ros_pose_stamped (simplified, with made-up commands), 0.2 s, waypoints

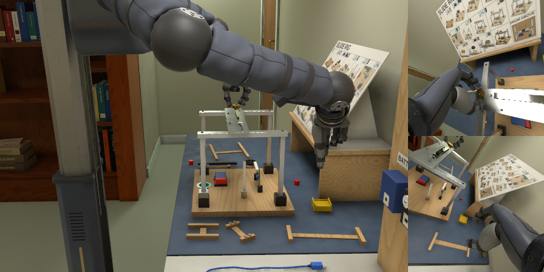R 528 -262 1034, 4 13 -99, 31 94 14, 44, tips 15 18 124, 24 76 125, 6 76 125, -10 40 66, -21 39 60. L 367 108 1082, 1 -1 -100, -87 -50 0, 31, tips 14 -23 125, 24 -70 126, 6 -69 125, -10 -41 66, -22 -39 60. Base. Camera 251 -1112 1362, 1 95 -30, 100 -2 -2
right_pose: {position: {x: 0.5284, y: -0.2615, z: 1.0337}, orientation: {x: 0.158, y: 0.985, z: 0.068, w: 0.011}}
right_gripper: {position: 0.0436}
right_thumb: {thumb_x: 0.0150, thumb_y: 0.0175, thumb_z: 0.1243}
right_index: {index_x: 0.0236, index_y: 0.0762, index_z: 0.1253}
right_middle: {middle_x: 0.0063, middle_y: 0.0760, middle_z: 0.1253}
right_ring: {ring_x: -0.0098, ring_y: 0.0402, ring_z: 0.0660}
right_little: {little_x: -0.0214, little_y: 0.0390, little_z: 0.0599}
left_pose: {position: {x: 0.3675, y: 0.1076, z: 1.0823}, orientation: {x: 0.866, y: -0.500, z: 0.006, w: 0.005}}
left_gripper: {position: 0.0314}
left_thumb: {thumb_x: 0.0145, thumb_y: -0.0232, thumb_z: 0.1246}
left_index: {index_x: 0.0241, index_y: -0.0698, index_z: 0.1258}
left_middle: {middle_x: 0.0058, middle_y: -0.0694, middle_z: 0.1250}
left_ring: {ring_x: -0.0098, ring_y: -0.0406, ring_z: 0.0656}
left_little: {little_x: -0.0215, little_y: -0.0388, little_z: 0.0599}
base: {forward: 0.0000, left: 0.0000, turn_left: 0.000}

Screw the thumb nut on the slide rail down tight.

right_pose: {position: {x: 0.5290, y: -0.2614, z: 1.0334}, orientation: {x: 0.164, y: 0.984, z: 0.067, w: 0.012}}
right_gripper: {position: 0.0439}
right_thumb: {thumb_x: 0.0147, thumb_y: 0.0174, thumb_z: 0.1243}
right_index: {index_x: 0.0236, index_y: 0.0761, index_z: 0.1253}
right_middle: {middle_x: 0.0063, middle_y: 0.0762, middle_z: 0.1249}
right_ring: {ring_x: -0.0098, ring_y: 0.0402, ring_z: 0.0661}
right_little: {little_x: -0.0212, little_y: 0.0390, little_z: 0.0599}
left_pose: {position: {x: 0.3675, y: 0.1076, z: 1.0823}, orientation: {x: 0.904, y: -0.428, z: 0.000, w: 0.000}}
left_gripper: {position: 0.0318}
left_thumb: {thumb_x: 0.0146, thumb_y: -0.0240, thumb_z: 0.1246}
left_index: {index_x: 0.0240, index_y: -0.0703, index_z: 0.1257}
left_middle: {middle_x: 0.0058, middle_y: -0.0692, middle_z: 0.1249}
left_ring: {ring_x: -0.0098, ring_y: -0.0405, ring_z: 0.0652}
left_little: {little_x: -0.0214, little_y: -0.0388, little_z: 0.0600}
base: {forward: -0.0004, left: 0.0000, turn_left: 0.000}
